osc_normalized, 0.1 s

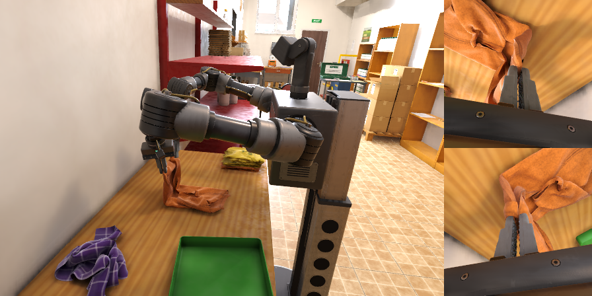R 525 -48 967, -7 24 -97, -96 25 13, 6. L 526 102 967, -6 -27 -96, 96 23 -12, 4. Base. Camera 209 978 1414, 10 -93 -36, -99 -13 4

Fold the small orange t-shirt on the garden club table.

[-0.087, 0.003, -0.014, 0.015, 0.010, 0.026, 0.88, -0.092, -0.005, -0.015, 0.002, 0.022, -0.018, 1.00, 0.000, 0.000, 0.000]
